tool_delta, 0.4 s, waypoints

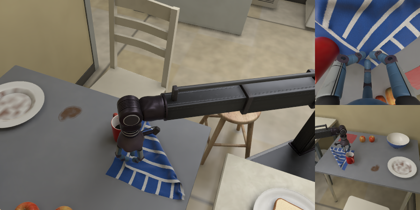R -51 848 527, 0 100 0, -15 0 -99, 13, tips 0 -14 146, 11 7 147, -14 9 147. Camera 897, 4 73 68, 100 -5 0

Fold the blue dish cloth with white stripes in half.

R500500500500500500505t500500500i500500499m493503499
